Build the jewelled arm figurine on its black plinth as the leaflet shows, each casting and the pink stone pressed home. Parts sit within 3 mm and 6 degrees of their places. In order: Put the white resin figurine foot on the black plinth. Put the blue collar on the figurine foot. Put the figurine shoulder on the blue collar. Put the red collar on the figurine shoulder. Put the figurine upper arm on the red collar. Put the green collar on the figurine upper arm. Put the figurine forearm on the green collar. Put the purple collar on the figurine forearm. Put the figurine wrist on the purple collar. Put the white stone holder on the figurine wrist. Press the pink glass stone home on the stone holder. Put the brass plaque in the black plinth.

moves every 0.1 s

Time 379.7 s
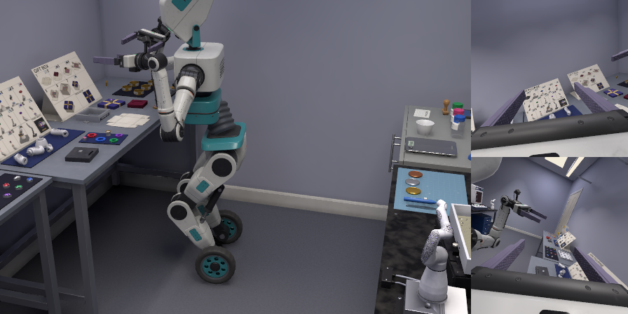C523 R378651938463507407409479535128e387702999 L361645859414507551552512585128e430715829

hold
R500498500 L500498500
R500493500e500492500 L500492500e500492500
R500485500e500485500 L500485500e500485501
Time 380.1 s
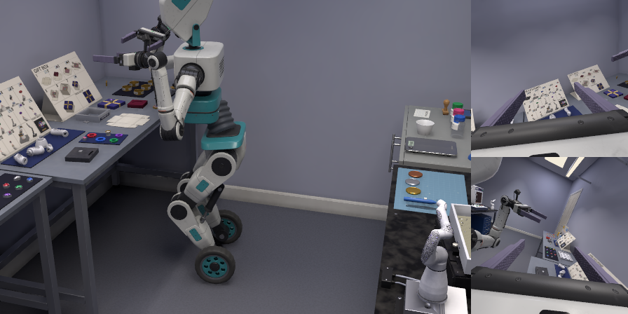C523 R378649938463507407409479535128e387701999 L361643859414507551552512585128e430713828

R500479500e500479500 L500479500e500479500
R500475500e498475499 L500475500e500475498
R500475500e498475499 L500475500e500475498
R500478500e499478500 L500478500e500478500
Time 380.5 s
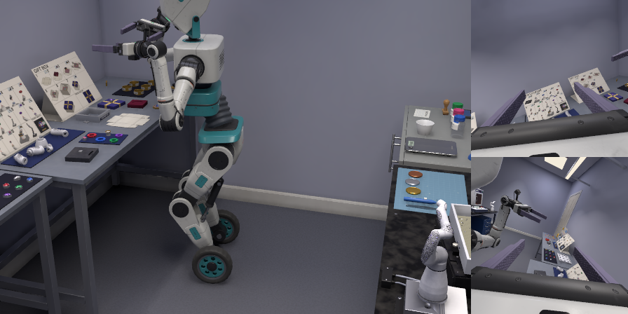C523 R378638938463507407409479535128e387690999 L361632859414507551552512585128e430703828

R500479500e500479500 L500479500e500479500
R500480500e500480500 L500480500e500480500
R500481500e500481500 L500481500e500481501
R500480500e500480500 L500480500e500480500
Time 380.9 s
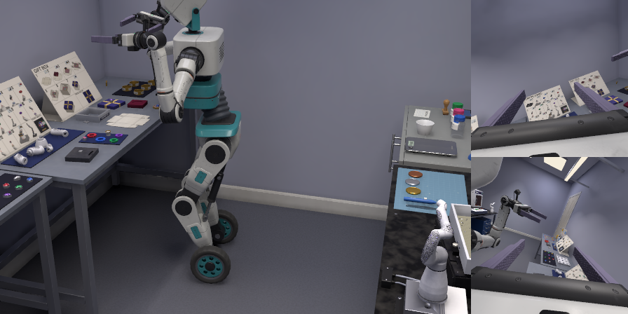C523 R378629938463507407409479535128e387681999 L361623859414507551552512585128e430694828

R500480500e500480500 L500480500e500480500
R500481500e500481500 L500481500e500481500
R500485500e502485501 L500485500e500485502
R500491500e503491502 L500491500e500491504
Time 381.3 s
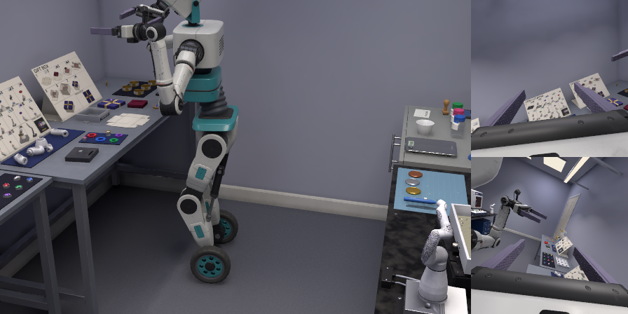C523 R378622938463507407409479535128e387673999 L361616859414507551552512585128e430686828

hold
R500500500
hold
hold
hold
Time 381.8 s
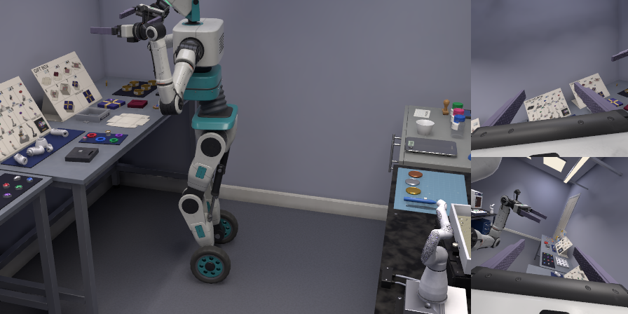C523 R378621938463507407409479535128e388672999 L361616859414507551552512585128e430685829

B504500496
B516500485
B532499471
L495501502 B545498459
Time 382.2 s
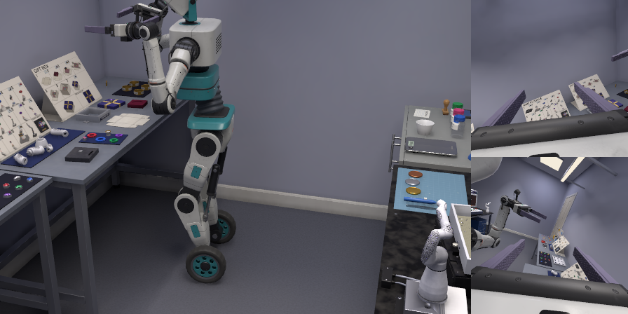C523 R372621943459507409411478539128e385672999 L351615864417506555555512582128e417685831

R496501502 B551498454
L499500502 B549498455
B540499463
B526499476
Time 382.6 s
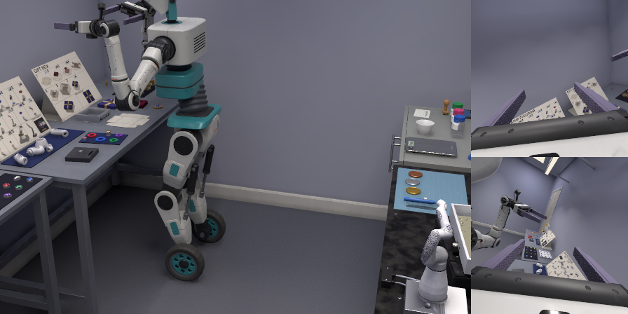C523 R349622959447507415416479550128e378672999 L318616883425507565566512574128e381685841

L503499498 B510500490
R503499498 L504499497
R503499498
hold
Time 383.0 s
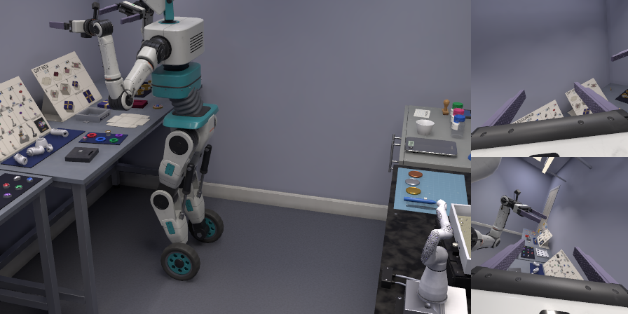C523 R347621960446507416417479552128e377672999 L316616885426507567567512573128e376685843

hold
hold
hold
L498506500500499498460
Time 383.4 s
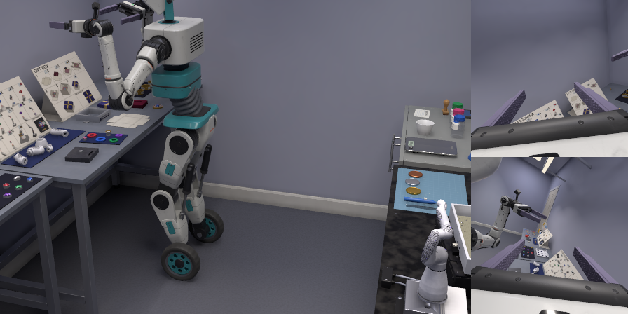C523 R347621960446507416417479552128e377672999 L315616885426507567567512573128e377685843

L495513501499498496460
L491523501498497492460
L488533501498496489500
L485541502498495486460
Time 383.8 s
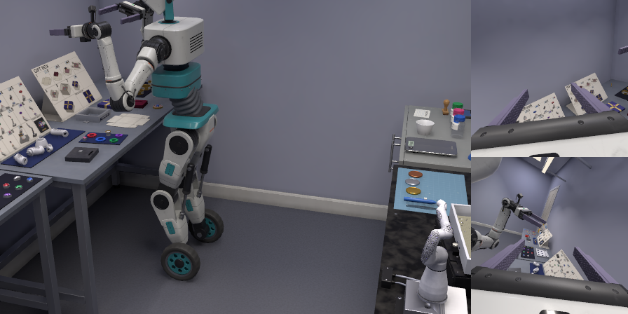C523 R347621960446507416417479552128e377672999 L311625886424516563565506576100e378688844

L484547502497494484460
L483549502497493484460
L483549502497492484479
L483549502496492484500
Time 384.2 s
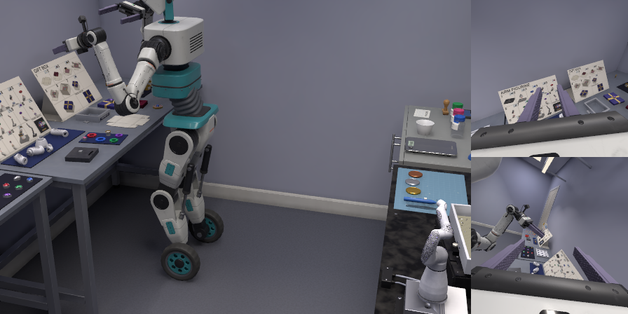C523 R347621960446507416417479552128e377672999 L304646887425537554556494582040e383691844

L484548501496492484500
L484548501497491485500
L484548501497490485500
L484548501496490485500
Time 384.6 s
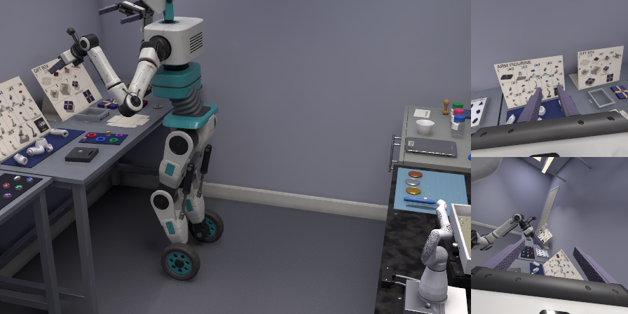C523 R347621960446507416417479552128e377672999 L297668887429557542543486589040e386690843

L484548501496489486500
L485548501496489487500
L485547500496489487500
L485547501496488487500
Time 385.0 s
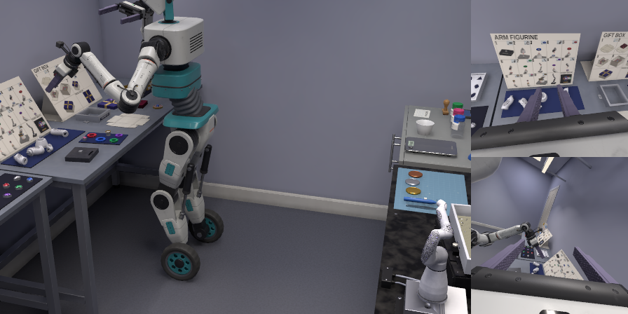C523 R347621960446507416417479552128e377672999 L290689888437573528524485596040e385684839

L485546501495488487500e485468490
L486541501496489489500
L488536500496490491500e480476498
L489535500496491492500e477492506
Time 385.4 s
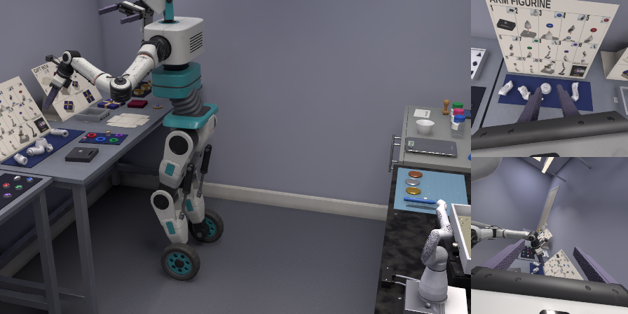C523 R347621960446507416417479552128e377672999 L284708888448585512505489599040e377672837

L488536500496490492500e474511515
L487536501496489491500
L488535502496490492500
L489533502496491493500
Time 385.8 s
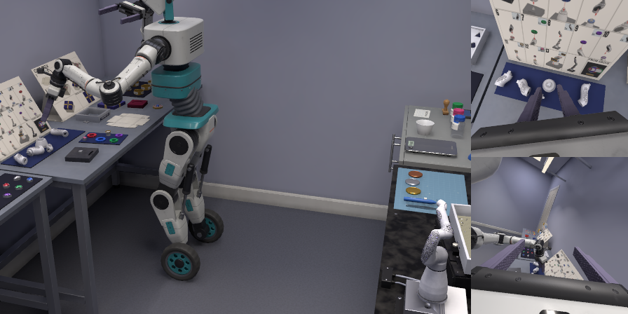C523 R347621960446507416417479552128e377672999 L279724888459591500489495599040e366680845

L492525501496493495500
L495516501497495497500
L498508500
hold
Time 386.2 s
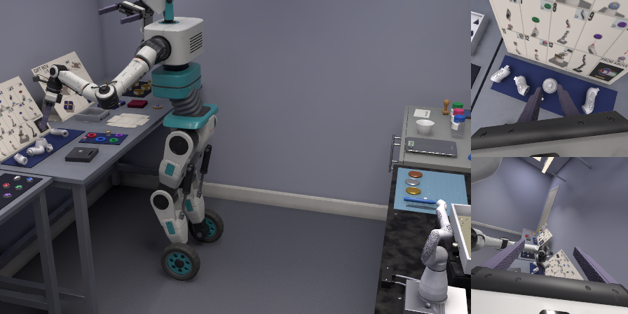C523 R347621960446507416417479552128e377672999 L276732888465593493481500598040e361685852

L500500499500500500500
hold
hold
L498503500
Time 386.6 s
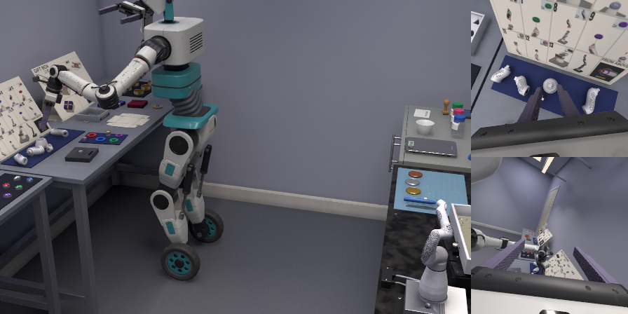C523 R347621960446507416417479552128e377672999 L276732888465593493481500598040e361685852

L497508500500499500500
L494514500500497500500
L492518499500497500500
L492519498500497500500
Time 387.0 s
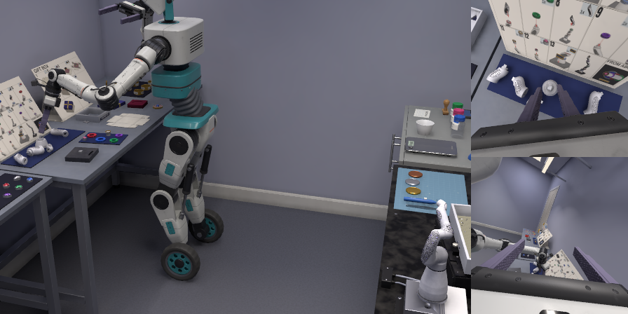C523 R347621960446507416417479552128e377672999 L274738888465593492477500597040e360687854

L493517499
L495514499500499500500
L496511499
L497508499
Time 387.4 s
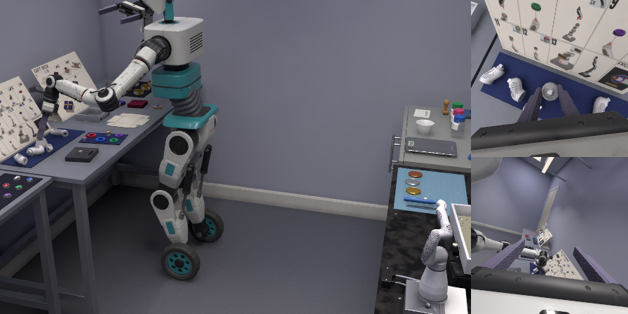C523 R347621960446507416417479552128e377672999 L271744887466593491476500597040e359690856

L499505499
L499502500
hold
L500500500
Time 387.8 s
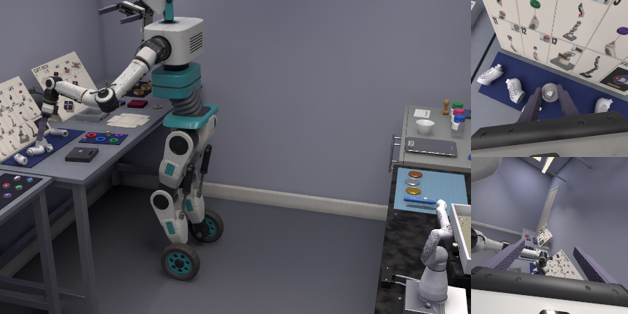C523 R347621960446507416417479552128e377672999 L271746887465593491476500597040e359690856

hold
L500500500500500500460
hold
hold
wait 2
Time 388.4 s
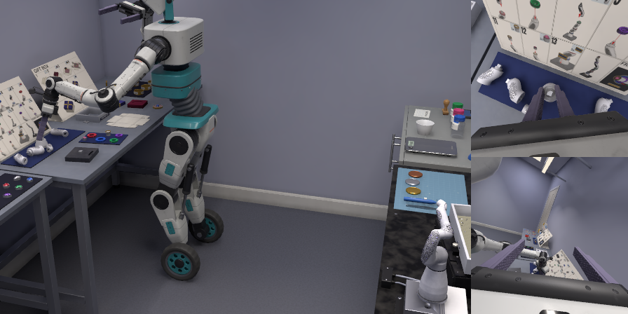C523 R347621960446507416417479552128e377672999 L271746887466593491476500597025e359690856

hold
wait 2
L500496500
L501491499
L502484498500502500500
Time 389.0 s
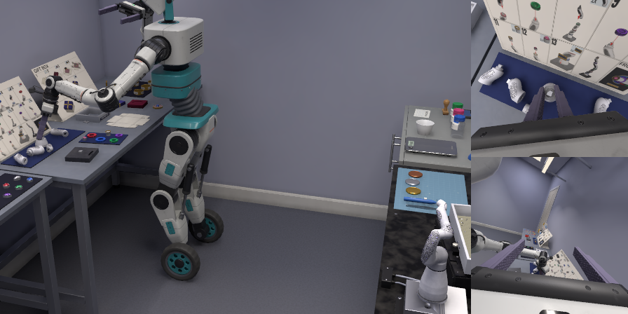C523 R347621960446507416417479552128e377672999 L271744887465593491476500597025e359689856

L505479495499505499500
L510477492499509498500
L514477489499512498500
L518480487499515498500
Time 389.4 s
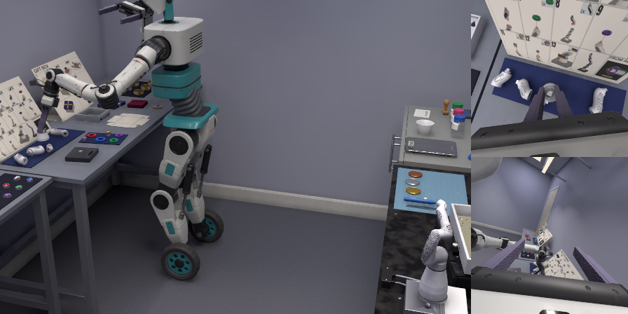C523 R347621960446507416417479552128e377672999 L275734884466594494488502599025e362683850

L521484486498518497500
L522487486499518497500
L522489487500518498500
L522491488500519499500e522465479
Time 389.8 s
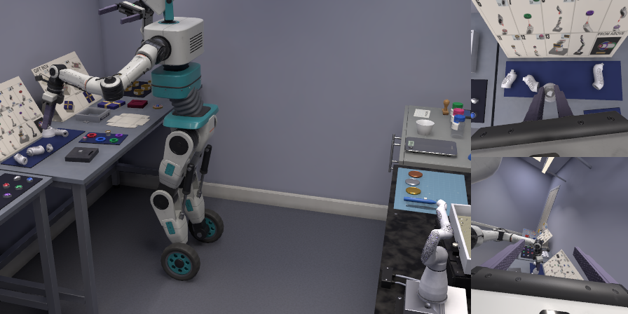C523 R347621960446507416417479552128e377672999 L284728878468595502515504599025e370671839

L521493489500518498500e520453481
L519495491500516498500e512429486
L516496494500515499500
L517496493500514499500
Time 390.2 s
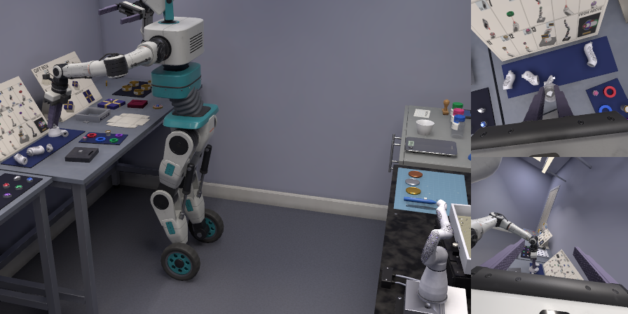C523 R347621960446507416417479552128e377672999 L293726874471595509540504591025e376644834

L520496491501515500500
L523497489501517500500
L524499488501518500500
L525501489501519500500
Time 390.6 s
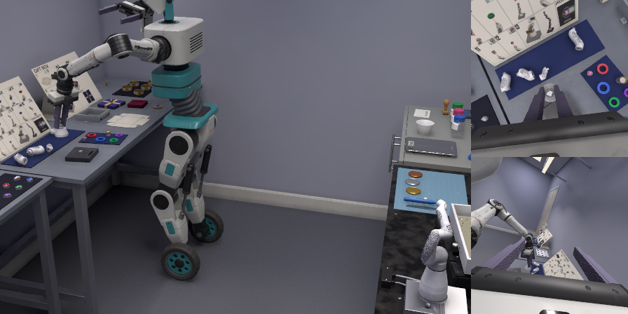C523 R347621960446507416417479552128e377672999 L302725870474595517562503579025e382627835

L525503490501519500500
L526505490502519500500
L527508490502519500500
L526511490502518500500
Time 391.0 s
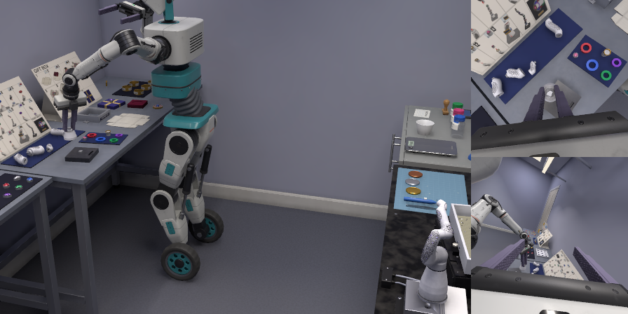C523 R347621960446507416417479552128e377672999 L314727866480594526581501558025e390624835

L524514492502516500500
L520516493501513500500
L515516495501510500500
L509515497501506500500
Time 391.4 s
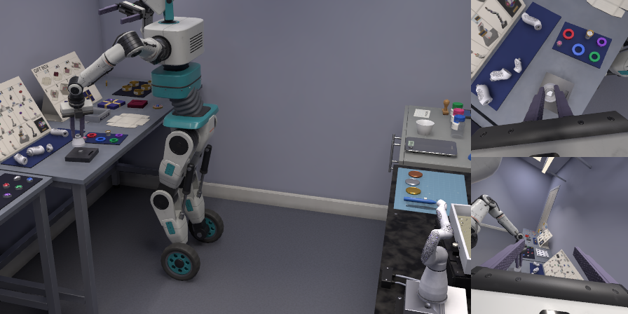C523 R347621960446507416417479552128e377672999 L322734863485593532591500541025e392626833

L504511498
L501507499
hold
hold
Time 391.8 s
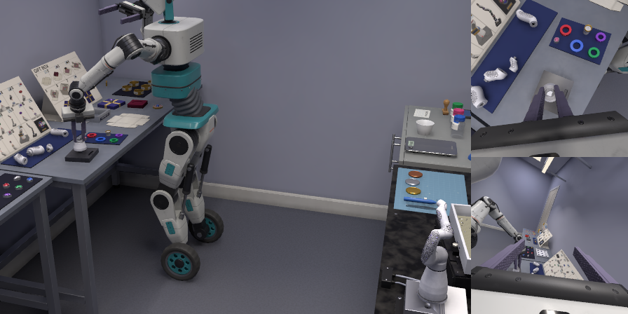C523 R347621960446507416417479552128e377672999 L323738862486593533592500539025e391628833

hold
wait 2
L500502501
L500504501500501500500
L501507501
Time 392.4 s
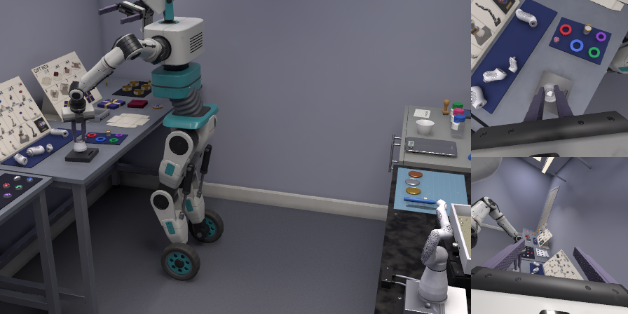C523 R347621960446507416417479552128e377672999 L323738863486593533592500539025e391628833

L500508500
L500507500
L500506500
hold
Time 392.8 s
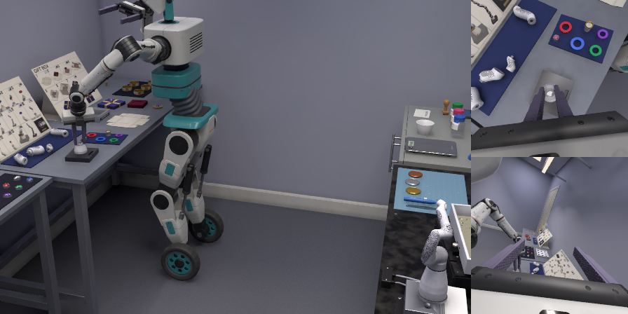C523 R347621960446507416417479552128e377672999 L323742863486593533592500539025e390630833

hold
hold
L500505500
L500510500
L500513500
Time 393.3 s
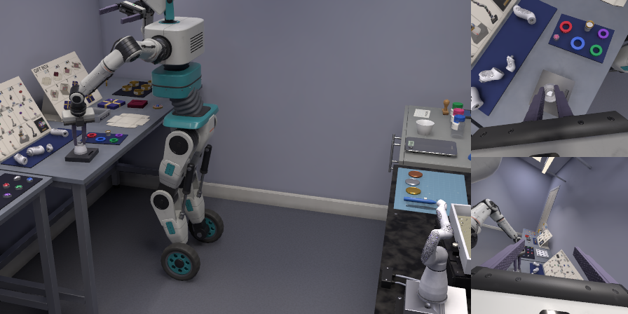C523 R347621961446507416417479552128e377672999 L323742863486593533592501539025e389631833

L501516500
L501516500499500499500
hold
hold
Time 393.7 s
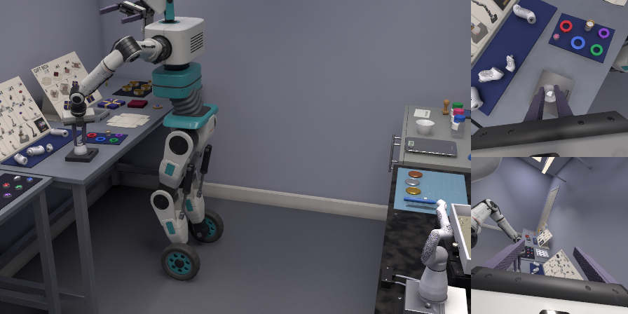C523 R348621961446507416417479552128e377672999 L323742863486593533592501539025e389631833

L500508500
L500502500500500500500
L500498500
L500496500
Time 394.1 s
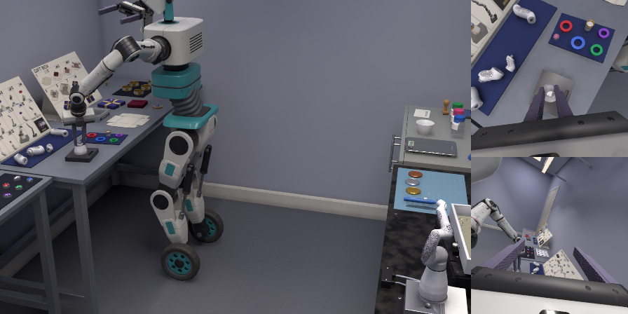C523 R347621960446507416417479552128e377672999 L323742863486593533592501539025e390630833

hold
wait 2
L500498500500500500510
L500500500
hold
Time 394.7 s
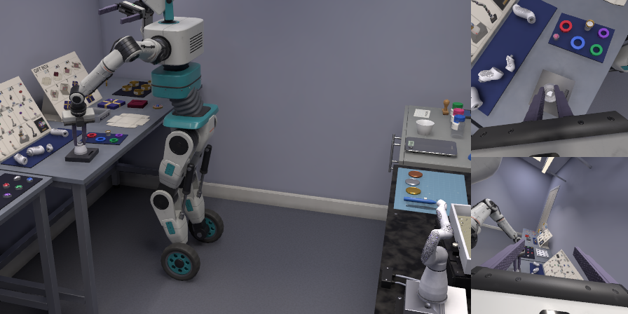C523 R347621960446507416417479552128e377672999 L323742863486593533592501539025e389630833

hold
hold
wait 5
L501501500
hold
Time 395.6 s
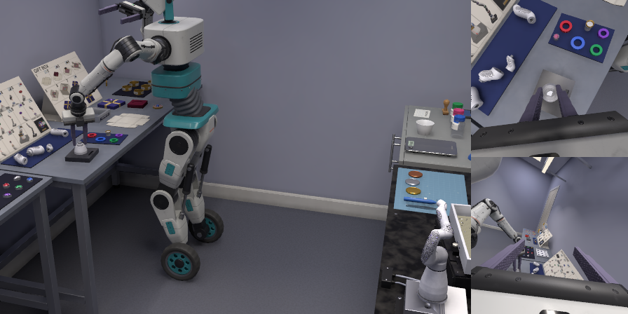C523 R347621960446507416417479552128e377672999 L324742863486593533592501539035e390630833

hold
hold
L500497500500500500526
L500493499
L501487499
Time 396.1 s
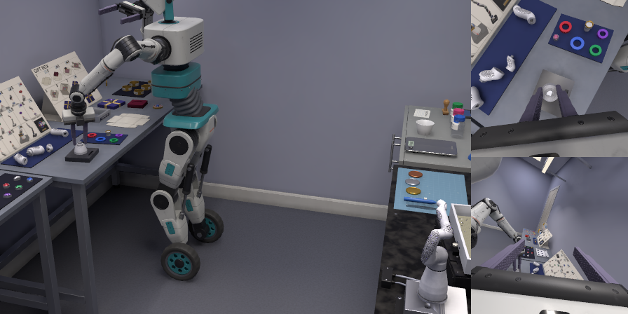C523 R347621960446507416417479552128e377672999 L324741862486594533592500539035e390629833

L502483500
L503483505
L505487514499499499500
L508494525497498498500
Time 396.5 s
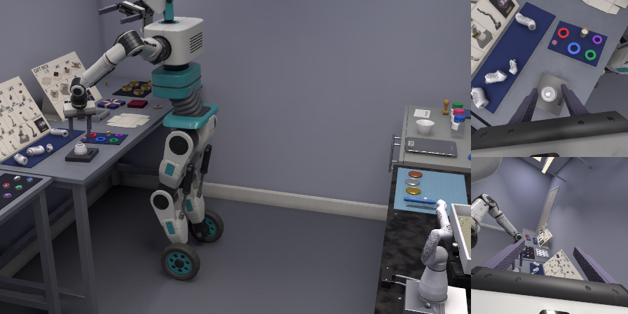C523 R347621960446507416417479552128e377672999 L325734865486594532592500539061e393624834

L510501534496497498500
L513507541496496498500
L514510546496496497500
L515511548496496497500e477512501
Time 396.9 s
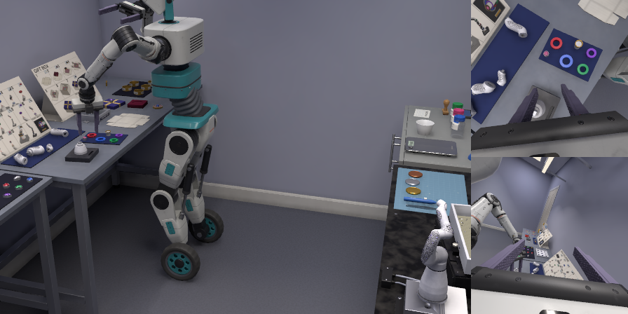C523 R347621960446507416417479552128e377672999 L330736882488596525590500544061e386621837

L515511547496496497500
L512510542496497498500
L509509535496497499500
L506506525498497500500
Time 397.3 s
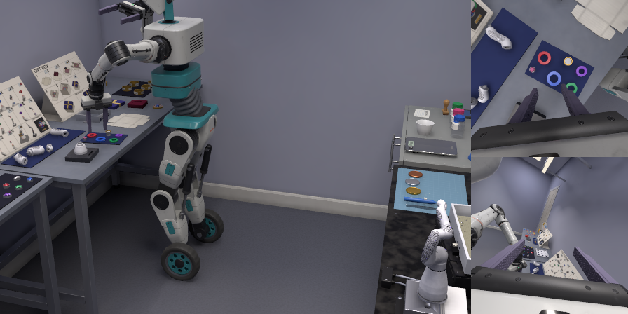C523 R347621960446507416417479552128e377672999 L336741901491598518588500548061e378638834

L504503516499498500500
L502501508
hold
hold
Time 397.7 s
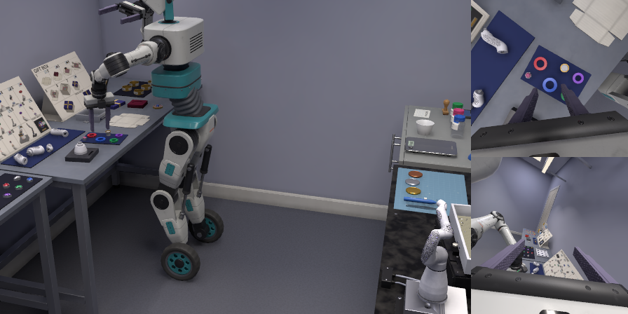C523 R347621960446507416417479552128e377672999 L337741905490598517587500549061e377646834

hold
hold
L500504501
L500509502
L500515503
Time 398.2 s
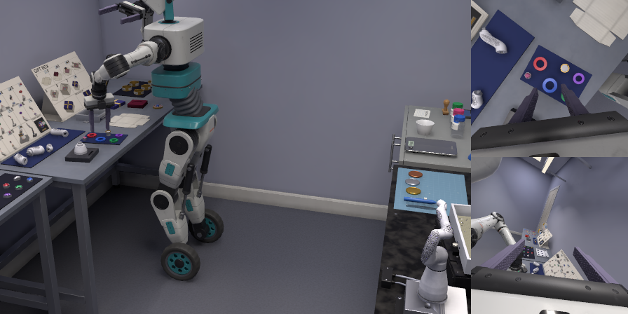C523 R347621960446507416417479552128e377672999 L337743906490598517587500549061e377648834

L499519503
L498519504
L498517503
L499514503
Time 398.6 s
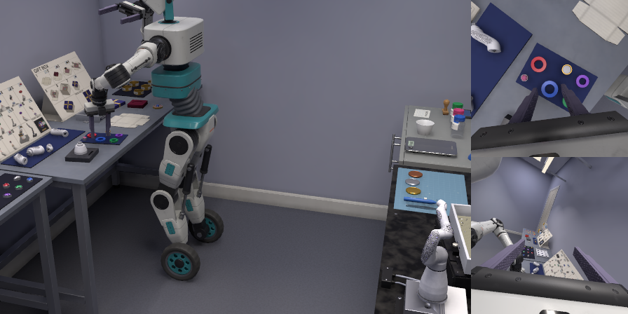C523 R347621960446507416417479552128e377672999 L336751907490598517587500549061e377659834

L499511502499500500500
L500508501
L500505501
hold
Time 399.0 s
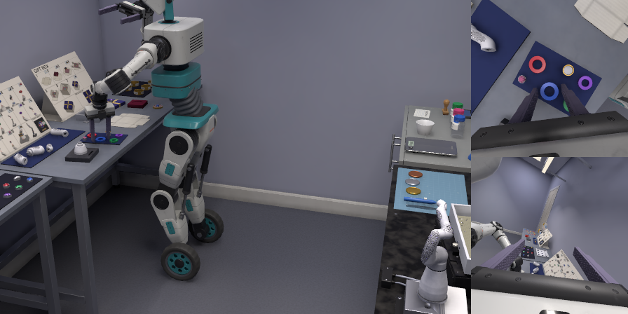C523 R347621960446507416417479552128e377672999 L336755908491598516587500549061e377664835

hold
L499500500500499500460
L499500500500499500460
L500500500500500500460
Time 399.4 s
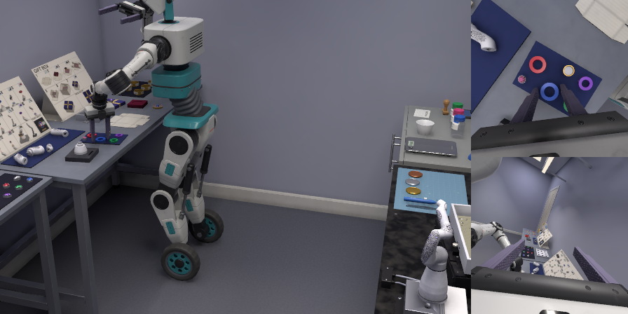C523 R347621960446507416417479552128e377672999 L335755908491598516587500550047e377664835

L500500500500500500460
L500500500500500500490
L500500500500500500490
L500500500500500500490
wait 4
L500496500
L500491500
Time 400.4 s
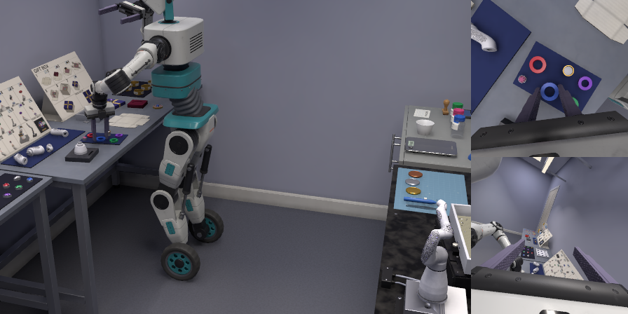C523 R347621960446507416417479552128e377672999 L336754908491598516587500550045e377664835

L497485498501499499500
L494479495502496498500
L491475489504492497500
L488473482504489497500
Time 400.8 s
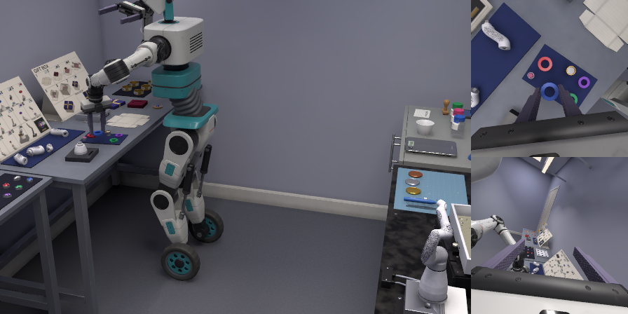C523 R347621960446507416417479552128e377672999 L333744904492598519582496557045e376653834

L487474475503486497500
L487475470503484497500
L489477465502483497500
L491479462500482498500
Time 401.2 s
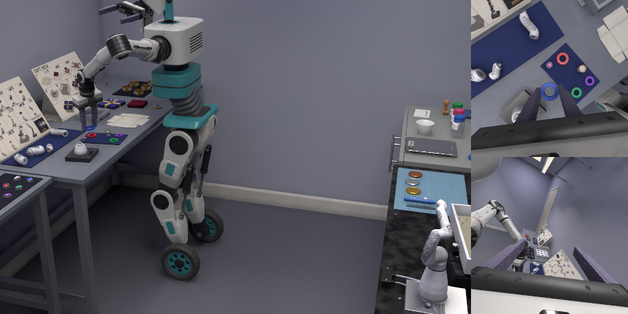C523 R347621960446507416417479552128e377672999 L327734890491598520565490575045e380629835

L493483460498482499500
L494487459497482499500
L494493459497482500500
L495499461496483502500
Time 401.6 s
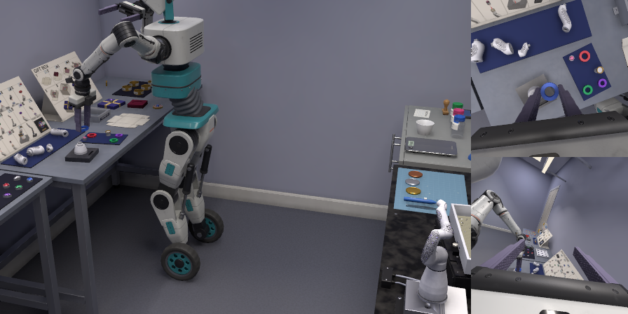C523 R347621960446507416417479552128e377672999 L325729872487598514542493590045e387617838

L496506465495485502500
L497511472495488502500
L498515481496491501500
L499515488498495501500
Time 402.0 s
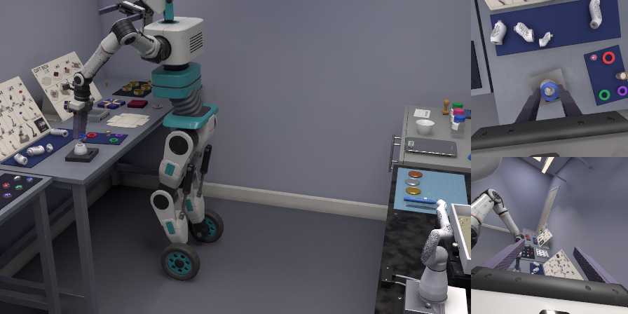C523 R347621960446507416417479552128e377672999 L324734862483598506527499596045e386615839

L499512495499498501500
L500508499
hold
hold
L500500500
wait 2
L500501500
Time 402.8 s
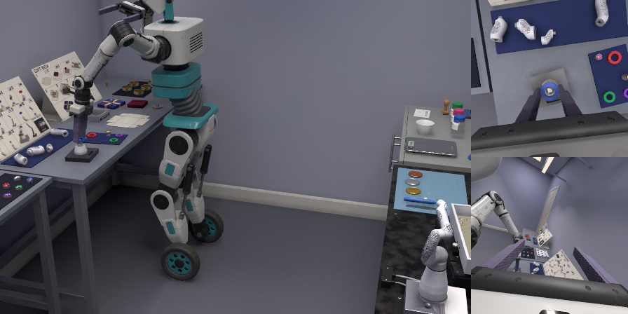C523 R347621960446507416417479552128e377672999 L324737861482598505526500597045e384616839

L499503500
L499506500
L499508501
L500509501
